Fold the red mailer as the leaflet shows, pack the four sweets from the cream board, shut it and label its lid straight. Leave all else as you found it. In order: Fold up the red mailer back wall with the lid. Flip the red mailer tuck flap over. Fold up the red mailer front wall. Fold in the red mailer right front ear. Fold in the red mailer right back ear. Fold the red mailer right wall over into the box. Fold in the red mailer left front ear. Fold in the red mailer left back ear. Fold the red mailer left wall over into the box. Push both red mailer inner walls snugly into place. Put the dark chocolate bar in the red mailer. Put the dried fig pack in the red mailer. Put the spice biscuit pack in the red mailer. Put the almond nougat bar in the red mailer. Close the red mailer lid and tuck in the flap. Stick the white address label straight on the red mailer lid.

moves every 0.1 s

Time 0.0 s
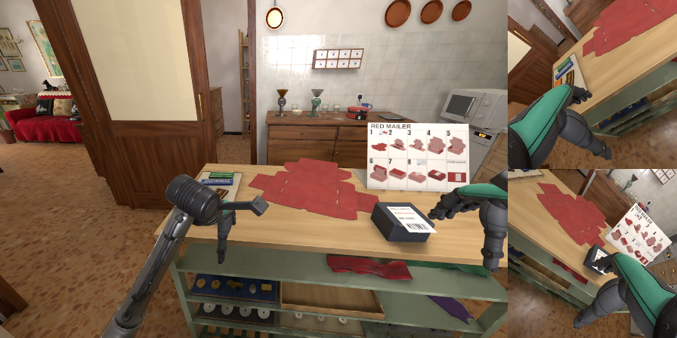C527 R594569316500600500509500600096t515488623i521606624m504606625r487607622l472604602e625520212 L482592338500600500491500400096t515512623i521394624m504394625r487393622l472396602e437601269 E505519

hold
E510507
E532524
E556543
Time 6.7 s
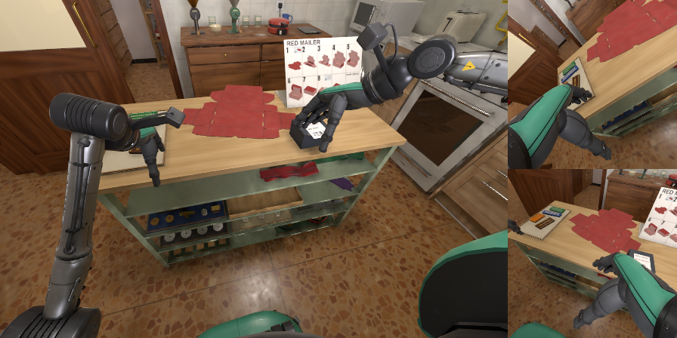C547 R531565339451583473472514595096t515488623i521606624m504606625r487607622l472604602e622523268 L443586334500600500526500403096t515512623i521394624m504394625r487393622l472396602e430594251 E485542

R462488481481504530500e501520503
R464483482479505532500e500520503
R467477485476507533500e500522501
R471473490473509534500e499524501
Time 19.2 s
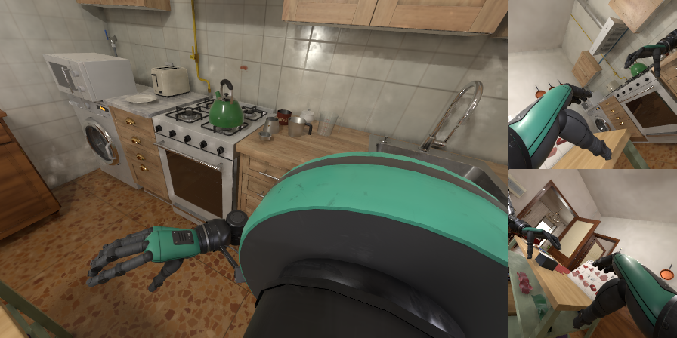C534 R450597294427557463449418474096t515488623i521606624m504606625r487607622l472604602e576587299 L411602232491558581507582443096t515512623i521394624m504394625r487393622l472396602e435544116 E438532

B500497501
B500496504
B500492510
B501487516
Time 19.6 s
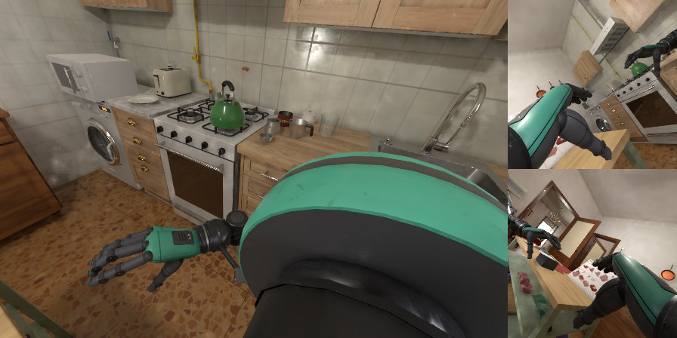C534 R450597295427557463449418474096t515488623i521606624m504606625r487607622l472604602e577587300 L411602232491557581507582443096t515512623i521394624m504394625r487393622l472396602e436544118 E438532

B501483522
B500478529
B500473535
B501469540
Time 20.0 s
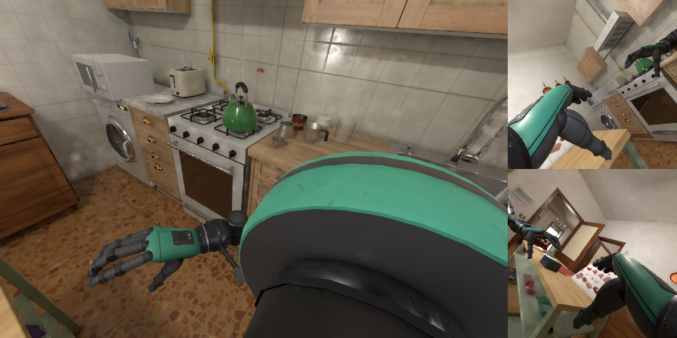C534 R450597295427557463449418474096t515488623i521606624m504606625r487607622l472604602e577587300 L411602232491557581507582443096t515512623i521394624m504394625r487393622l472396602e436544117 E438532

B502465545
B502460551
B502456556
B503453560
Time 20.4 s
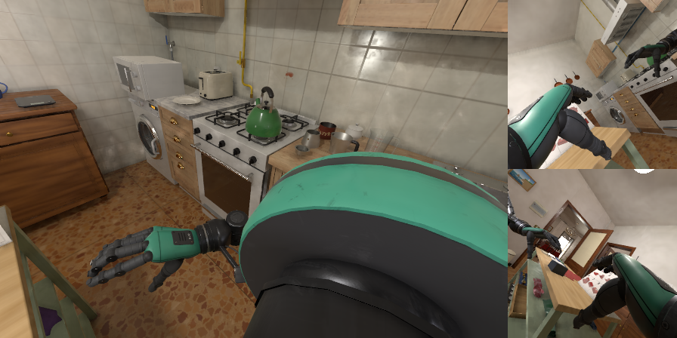C534 R450597295427557463449418474096t515488623i521606624m504606625r487607622l472604602e577587300 L411602232491558581507582443096t515512623i521394624m504394625r487393622l472396602e436544117 E438532

B503450564
B503447567
B503445571
B504443574
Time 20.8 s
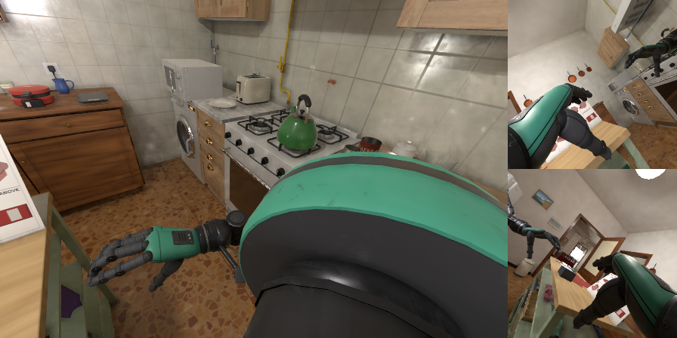C534 R450597295427557463449418474096t515488623i521606624m504606625r487607622l472604602e576587300 L411602232491557581507582443096t515512623i521394624m504394625r487393622l472396602e436544117 E438532

B504440576
B505439578
B505438580
B505437581
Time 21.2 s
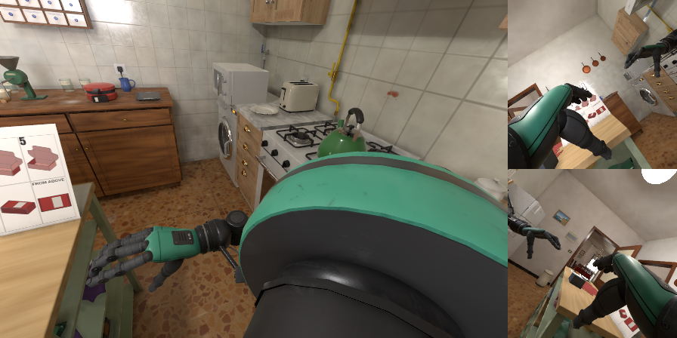C534 R450597295427557463449418474096t515488623i521606624m504606625r487607622l472604602e576587300 L411602232491557581507582443096t515512623i521394624m504394625r487393622l472396602e435544117 E438532

B504436581
B504437581
B505437580
B505438580
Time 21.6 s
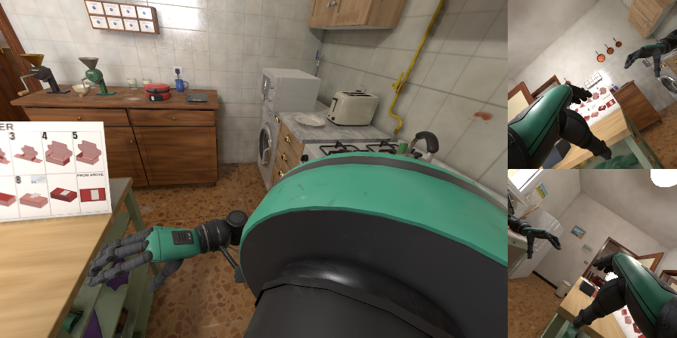C534 R450597295427557463449418474096t515488623i521606624m504606625r487607622l472604602e576587300 L411602232490557581507582443096t515512623i521394624m504394625r487393622l472396602e435544117 E438532

B504439578
B504440576
B504442574
B504445572
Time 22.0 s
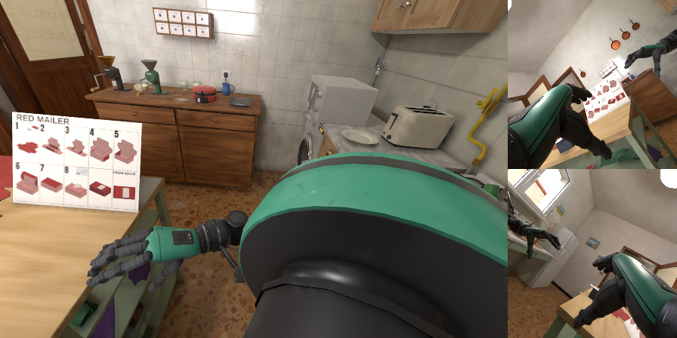C534 R450597295427557463449418474096t515488623i521606624m504606625r487607622l472604602e576587299 L411602232491558581507582443096t515512623i521394624m504394625r487393622l472396602e435544117 E438532

B503447568
B503450564
B503453560
B502456556
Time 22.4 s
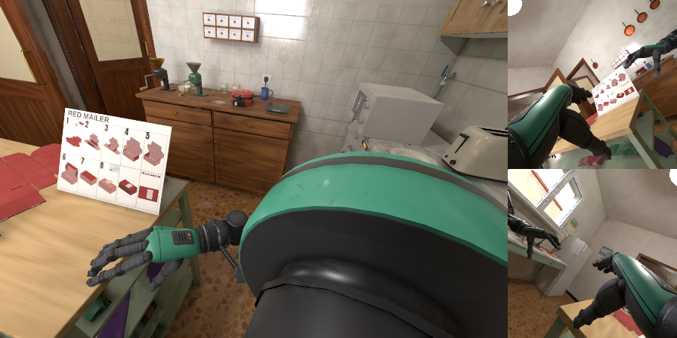C534 R450597295427557463449418474096t515488623i521606624m504606625r487607622l472604602e576587299 L411602232491558581507582443096t515512623i521394624m504394625r487393622l472396602e435544117 E438532

B501460551
B502464546
B502468540
B501473535
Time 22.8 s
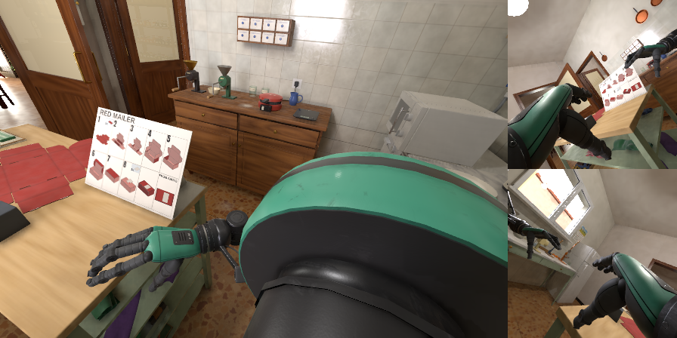C534 R450597295427557463449418474096t515488623i521606624m504606625r487607622l472604602e576587299 L411602232491558581507582443096t515512623i521394624m504394625r487393622l472396602e435544117 E438532

B500478529
B500482523
B500486517
B500491511
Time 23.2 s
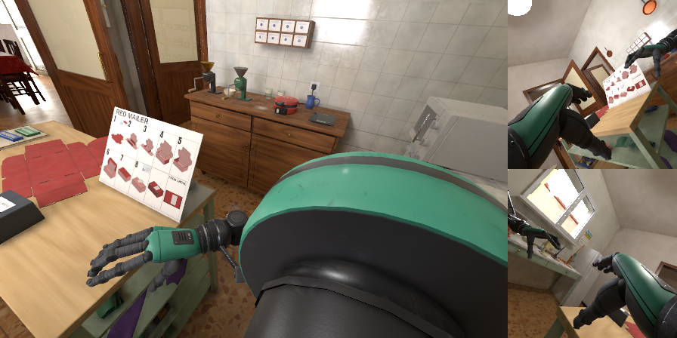C534 R450597295427557463449418474096t515488623i521606624m504606625r487607622l472604602e576587299 L411602232491558581507582443096t515512623i521394624m504394625r487393622l472396602e435544117 E438532

B500496505
B500497501
B500493500
B500487500
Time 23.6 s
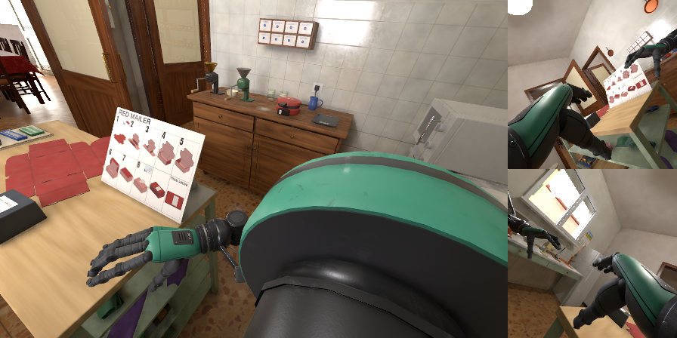C534 R451597295427557463449418474096t515488623i521606624m504606625r487607622l472604602e577587300 L411602232491557581507582443096t515512623i521394624m504394625r487393622l472396602e436544118 E438532

B500481500
B500475499
B500469499
B500464500
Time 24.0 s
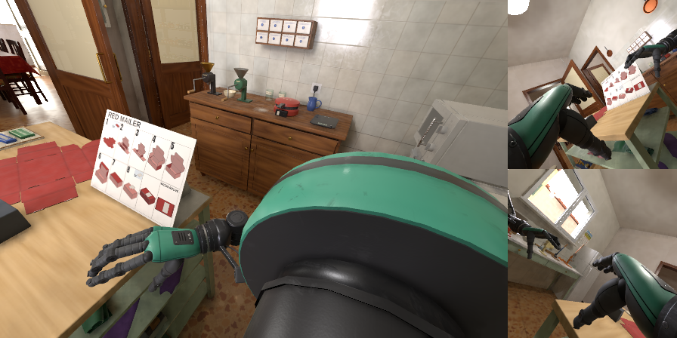C534 R450597295427557463449418474096t515488623i521606624m504606625r487607622l472604602e577587301 L411602232491558581507582443096t515512623i521394624m504394625r487393622l472396602e437544119 E438532

B500459500
B500455500
B500451500
B500447500
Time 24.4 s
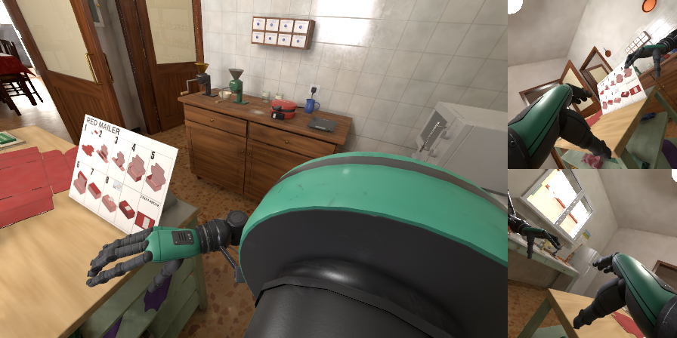C534 R450597295427557463449418474096t515488623i521606624m504606625r487607622l472604602e577587300 L411602232491557581507582443096t515512623i521394624m504394625r487393622l472396602e436544117 E438532

B500444500
B500442500
B500440499
B500438499
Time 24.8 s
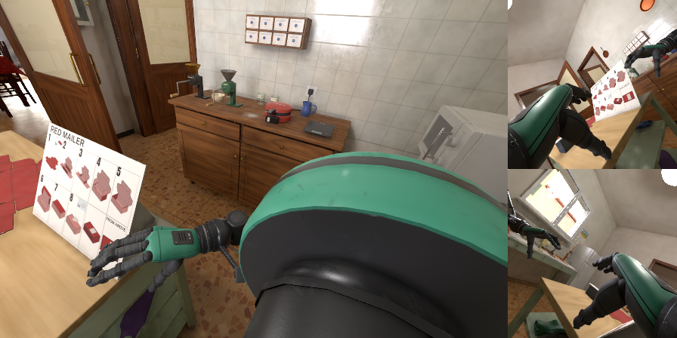C534 R450597295427557463449418474096t515488623i521606624m504606625r487607622l472604602e576587300 L411602232491558581507582443096t515512623i521394624m504394625r487393622l472396602e436544117 E438532

B500437500
B500437500
B500438500
B500439500
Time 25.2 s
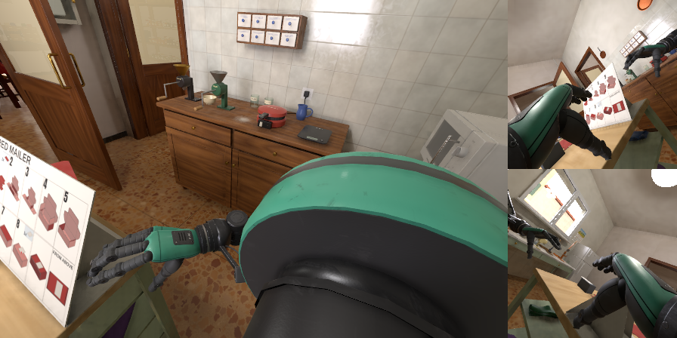C534 R450597294427557463449418474096t515488623i521606624m504606625r487607622l472604602e576587299 L411602232491558581507582443096t515512623i521394624m504394625r487393622l472396602e436544117 E438532

B500440500
B500442499
B500445499
B500448500
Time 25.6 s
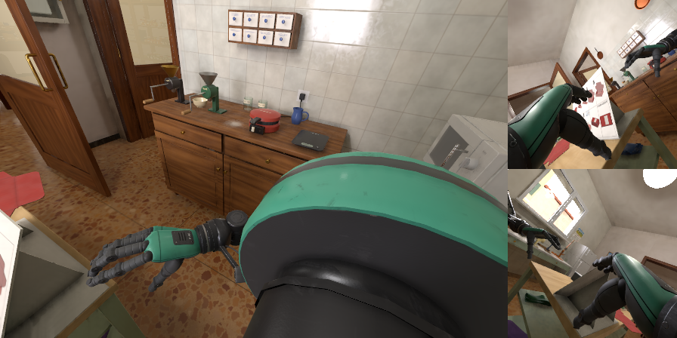C534 R450597294427557463449418474096t515488623i521606624m504606625r487607622l472604602e576587299 L411602232491558581507582443096t515512623i521394624m504394625r487393622l472396602e435544116 E438532

B500451500
B500456500
B500460500
B500465500
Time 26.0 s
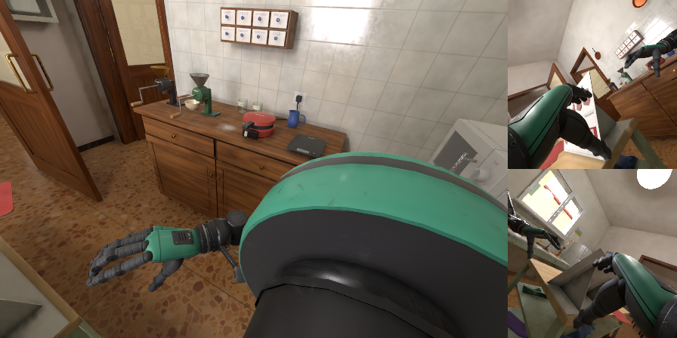C534 R450597294427557463449418474096t515488623i521606624m504606625r487607622l472604602e576587299 L411602232491558581507582443096t515512623i521394624m504394625r487393622l472396602e435544116 E438532

B500470500
B500476500
B500482500
B500488500
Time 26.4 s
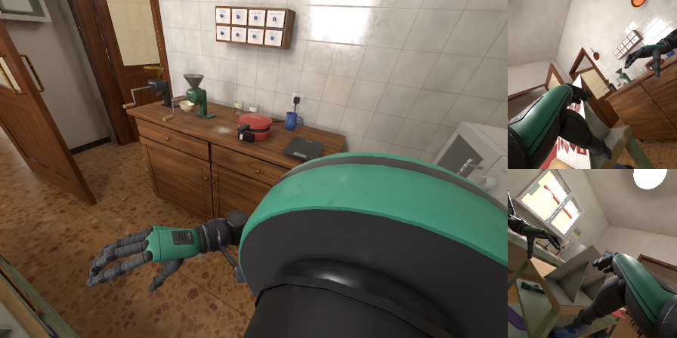C534 R450597294427557463449418474096t515488623i521606624m504606625r487607622l472604602e576587299 L411602232491558581507582443096t515512623i521394624m504394625r487393622l472396602e435544116 E438532

B500494500
hold
hold
hold
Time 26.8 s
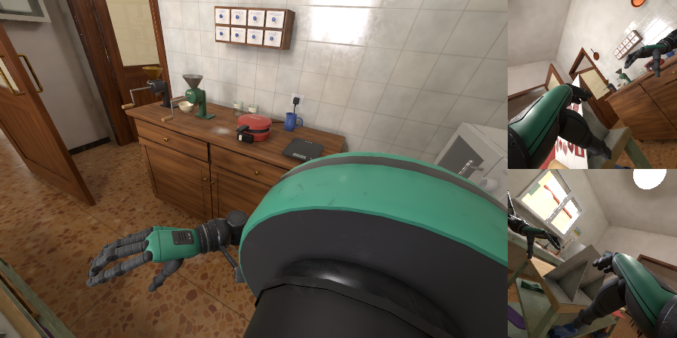C534 R450597295427557463449418474096t515488623i521606624m504606625r487607622l472604602e576587300 L411602232491558581507582443096t515512623i521394624m504394625r487393622l472396602e436544117 E438532

B500497503
B500493509
B500488515
B500484521
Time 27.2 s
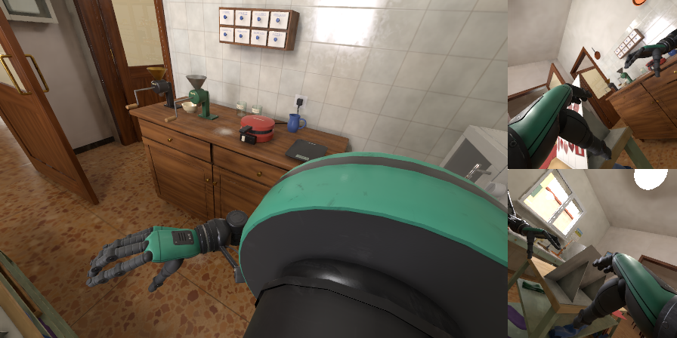C534 R450597295427557463449418474096t515488623i521606624m504606625r487607622l472604602e577587300 L411602232491557581507582443096t515512623i521394624m504394625r487393622l472396602e436544117 E438532

B501479527
B501474533
B501469539
B501466544
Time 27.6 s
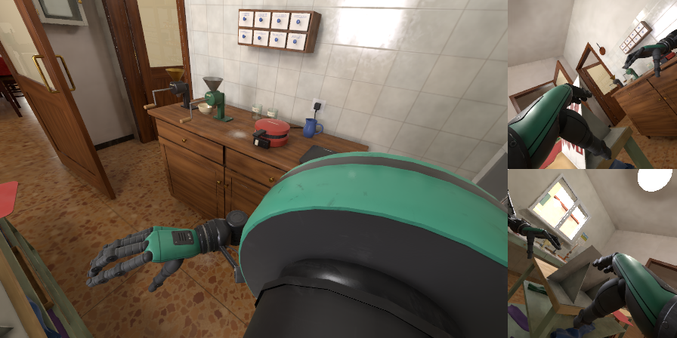C534 R450597295427557463449418474096t515488623i521606624m504606625r487607622l472604602e577587300 L411602232491557581507582443096t515512623i521394624m504394625r487393622l472396602e436544117 E438532

B502462549
B502458554
B502454558
B503451562
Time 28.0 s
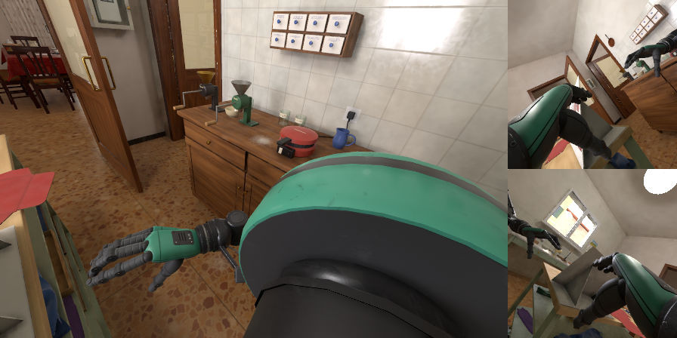C534 R450597295427557463449418474096t515488623i521606624m504606625r487607622l472604602e577587300 L411602232491557581507582443096t515512623i521394624m504394625r487393622l472396602e436544117 E438532

B504448566
B504445569
B503443572
B504441575
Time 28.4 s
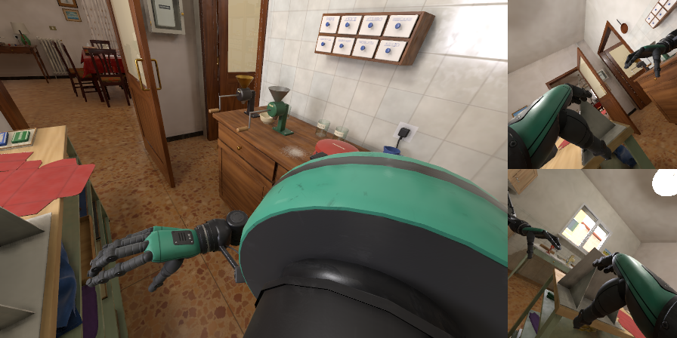C534 R450597295427557463449418474096t515488623i521606624m504606625r487607622l472604602e576587304 L411602232491557581507582443096t515512623i521394624m504394625r487393622l472396602e440544118 E438532

B504439578
B504438579
B505437580
B505437580
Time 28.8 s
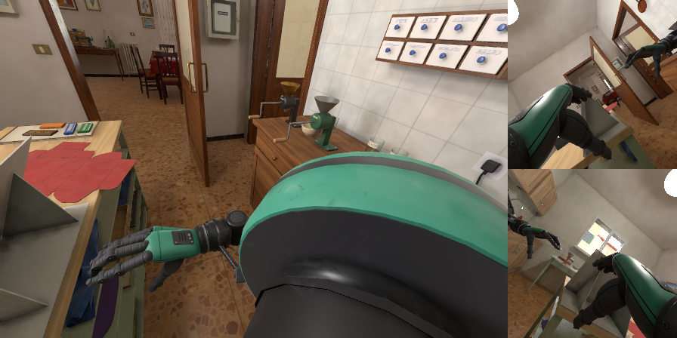C534 R450597295427557463449418474096t515488623i521606624m504606625r487607622l472604602e576587300 L411602232491557581507582443096t515512623i521394624m504394625r487393622l472396602e435544117 E438532

B505437581
B505437581
B505437580
B504438578
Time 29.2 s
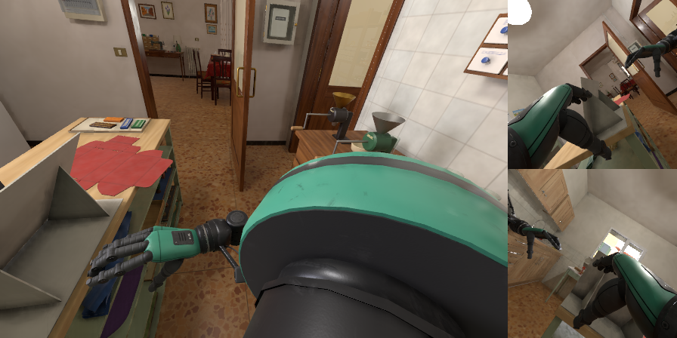C534 R450597295427557463449418474096t515488623i521606624m504606625r487607622l472604602e576587300 L411602232491557581507582443096t515512623i521394624m504394625r487393622l472396602e435544117 E438532

B504439577
B504441575
B504443572
B503446569
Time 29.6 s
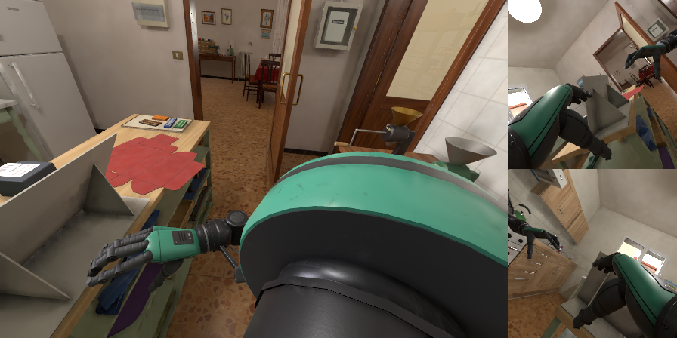C534 R450597295427557463449418474096t515488623i521606624m504606625r487607622l472604602e576587299 L411602232491558581507582443096t515512623i521394624m504394625r487393622l472396602e435544117 E438532

B503449566
B503451563
B503454558
B502458553
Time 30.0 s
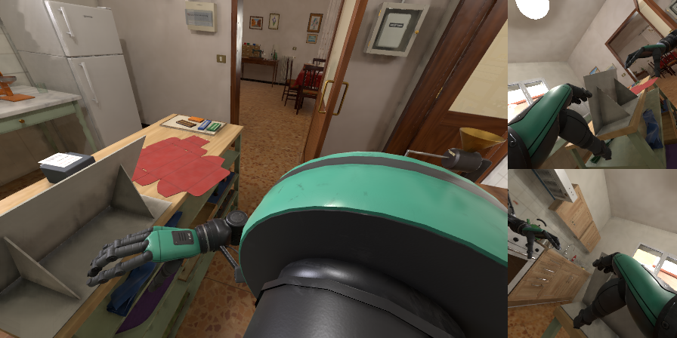C534 R450597295427557463449418474096t515488623i521606624m504606625r487607622l472604602e576587299 L411602232491558581507582443096t515512623i521394624m504394625r487393622l472396602e435544117 E438532

B502462549
B501465544
B501470538
B501474533
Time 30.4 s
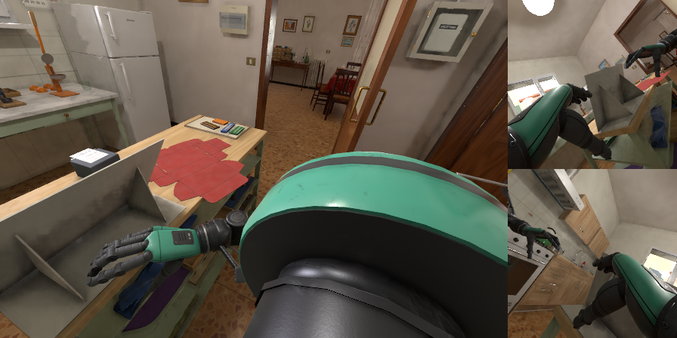C534 R450597294427557463449418474096t515488623i521606624m504606625r487607622l472604602e576587299 L411602232491558581507582443096t515512623i521394624m504394625r487393622l472396602e435544116 E438532

B501479527
B500483521
B500488515
B500493509
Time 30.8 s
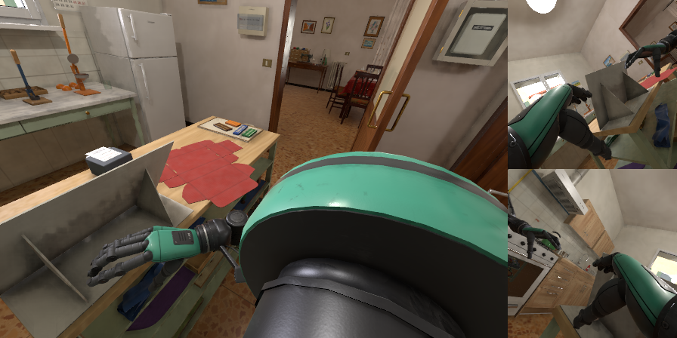C534 R450597294427557463449418474096t515488623i521606624m504606625r487607622l472604602e576587299 L411602232491558581507582443096t515512623i521394624m504394625r487393622l472396602e436544116 E438532

hold
B500497501
B500493501
B499488501
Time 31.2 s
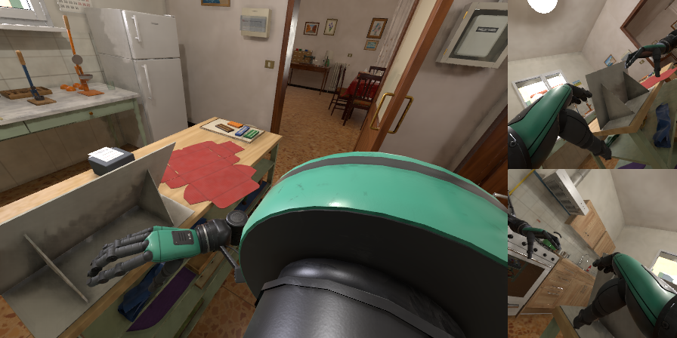C534 R451597295427557463449418474096t515488623i521606624m504606625r487607622l472604602e577587300 L411602232491557581507582443096t515512623i521394624m504394625r487393622l472396602e436544118 E438532

B499484502
B498479503
B498475503
B498471504
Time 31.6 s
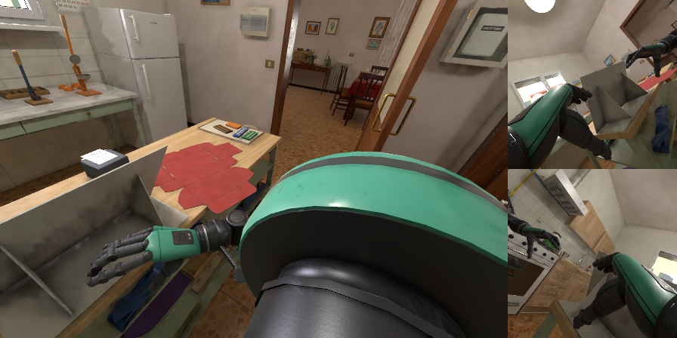C534 R450597295427557463449418474096t515488623i521606624m504606625r487607622l472604602e577587300 L411602232491557581507582443096t515512623i521394624m504394625r487393622l472396602e436544117 E438532

B498467505
B498463505
B498459505
B497456506
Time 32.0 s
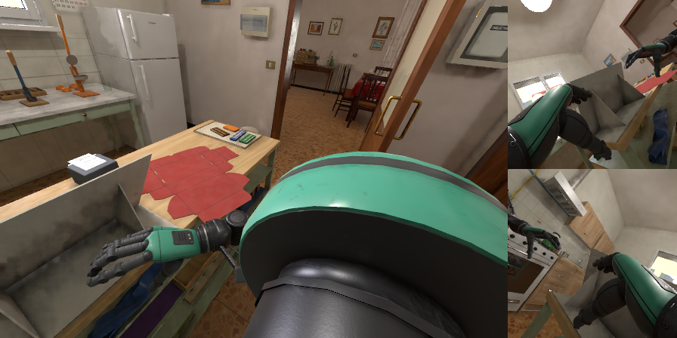C534 R450597295427557463449418474096t515488623i521606624m504606625r487607622l472604602e578587302 L411602232491557581507582443096t515512623i521394624m504394625r487393622l472396602e437544119 E438532

B497453507
B497450507
B497447507
B497445508
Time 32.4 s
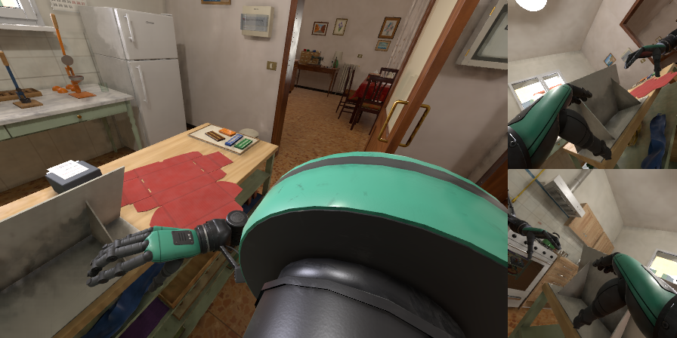C534 R450597295427557463449418474096t515488623i521606624m504606625r487607622l472604602e577587300 L411602232491557581507582443096t515512623i521394624m504394625r487393622l472396602e436544117 E438532

B497443508
B496441508
B496440508
B496439508
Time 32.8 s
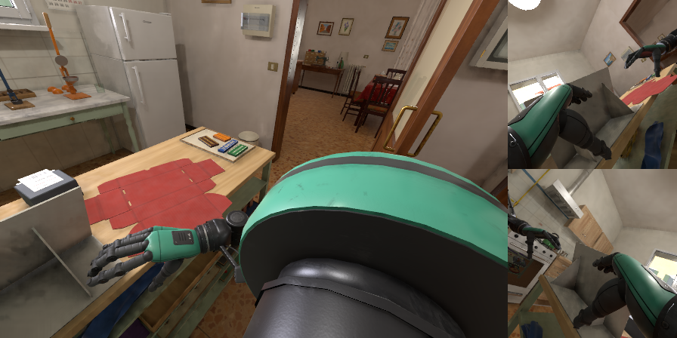C534 R450597295427557463449418474096t515488623i521606624m504606625r487607622l472604602e576587300 L411602232491558581507582443096t515512623i521394624m504394625r487393622l472396602e436544117 E438532

B496438509
B497438509
B497438508
B496438508
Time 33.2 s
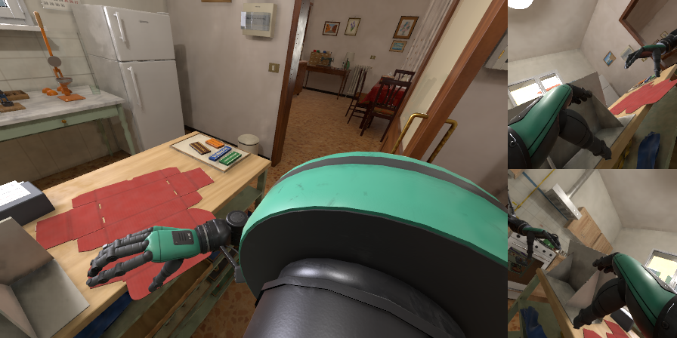C534 R450597295427557463449418474096t515488623i521606624m504606625r487607622l472604602e576587299 L411602232491558581507582443096t515512623i521394624m504394625r487393622l472396602e436544117 E438532

B496439509
B497440509
B497442508
B496444507
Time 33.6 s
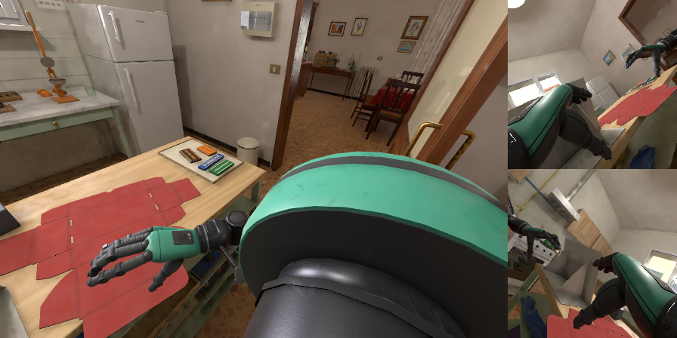C534 R450597295427557463449418474096t515488623i521606624m504606625r487607622l472604602e576587299 L411602232491558581507582443096t515512623i521394624m504394625r487393622l472396602e435544117 E438532

B496446507
B497447508
B497450507
B497453506
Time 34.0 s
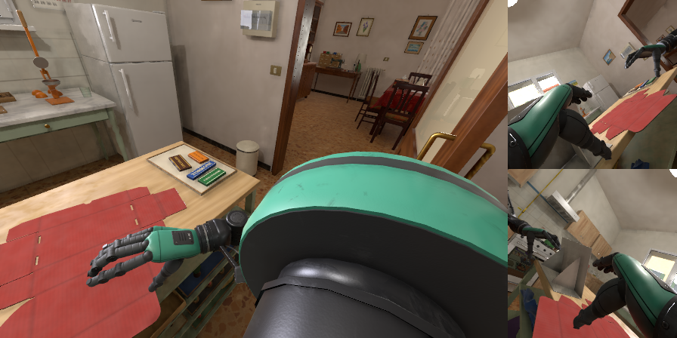C534 R450597295427557463449418474096t515488623i521606624m504606625r487607622l472604602e576587299 L411602232491558581507582443096t515512623i521394624m504394625r487393622l472396602e435544117 E438532

B498457506
B498460506
B498464505
B498468504
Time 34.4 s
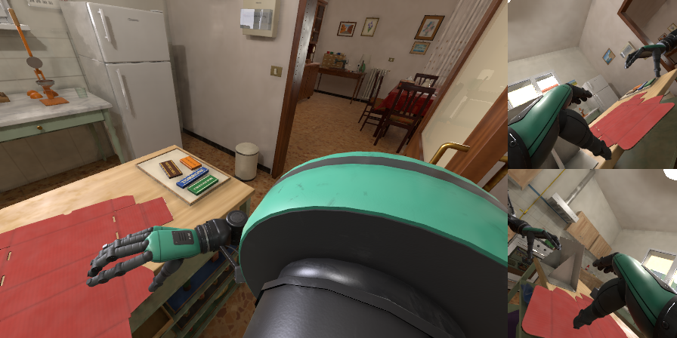C534 R450597294427557463449418474096t515488623i521606624m504606625r487607622l472604602e576587299 L411602232491558581507582443096t515512623i521394624m504394625r487393622l472396602e436544117 E438532

B498472504
B498475504
B499480503
B499485502
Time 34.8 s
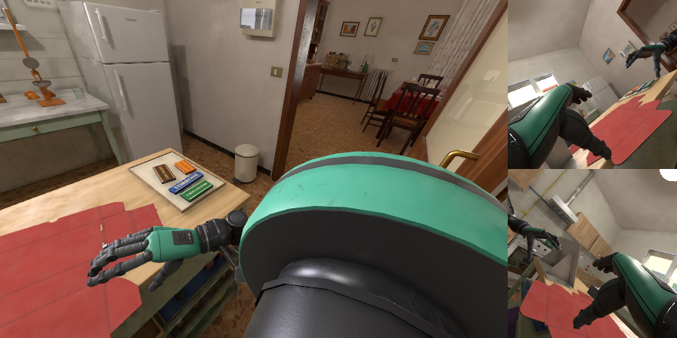C534 R450597294427557463449418474096t515488623i521606624m504606625r487607622l472604602e576587299 L411602232491558581507582443096t515512623i521394624m504394625r487393622l472396602e435544116 E438532

B499489501
B499494501
hold
hold
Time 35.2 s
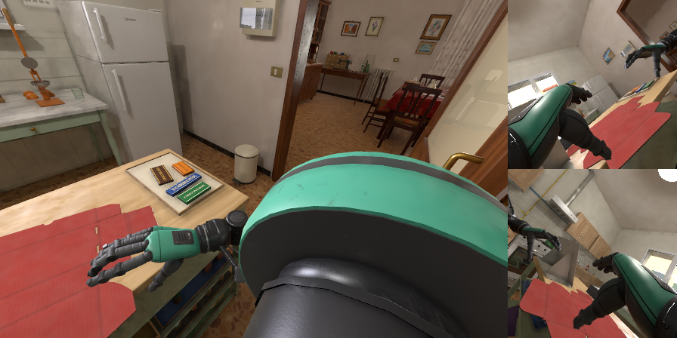C534 R450597294427557463449418474096t515488623i521606624m504606625r487607622l472604602e576587299 L411602232491558581507582443096t515512623i521394624m504394625r487393622l472396602e435544116 E438532

hold
hold
hold
E504500
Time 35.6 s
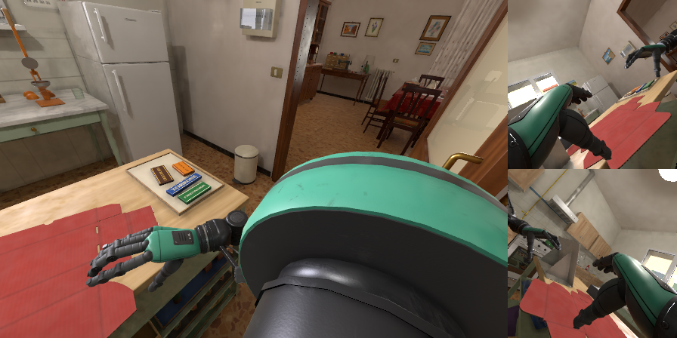C534 R450597295427557463449418474096t515488623i521606624m504606625r487607622l472604602e576587299 L411602232491558581507582443096t515512623i521394624m504394625r487393622l472396602e436544117 E438532

E522502
E552505
E586509
E616512
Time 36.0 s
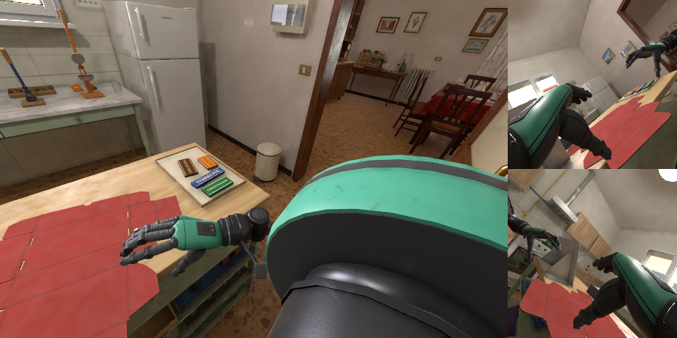C536 R463596302421557476445418483096t515488623i521606624m504606625r487607622l472604602e588586285 L413601248505558582497582443096t515512623i521394624m504394625r487393622l472396602e417543130 E448533

E636514
E646515
E643515
E629513
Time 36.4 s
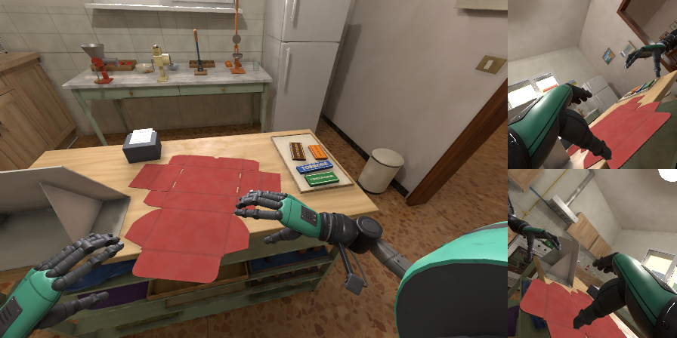C541 R511594311422557524445418517096t515488623i521606624m504606625r487607622l472604602e605584227 L439599294550558565465582454096t515512623i521394624m504394625r487393622l472396602e377541194 E482536

E603510
E568507
hold
hold
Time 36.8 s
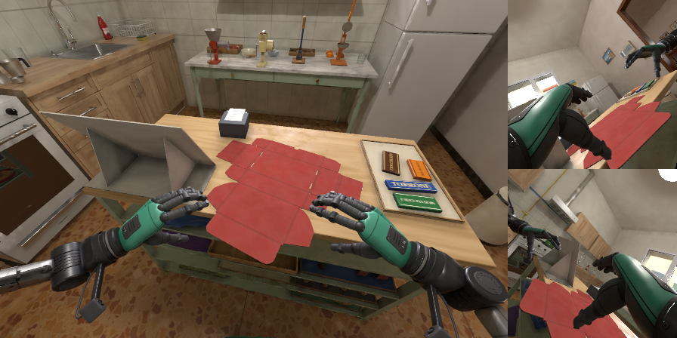C543 R539593302435557550455418535096t515488623i521606624m504606625r487607622l472604602e597583190 L466599311569558543451582470096t515512623i521394624m504394625r487393622l472396602e372540240 E503539

hold
hold
hold
hold
R499502499m500499500 L499501501500501499500m500501500r500501500
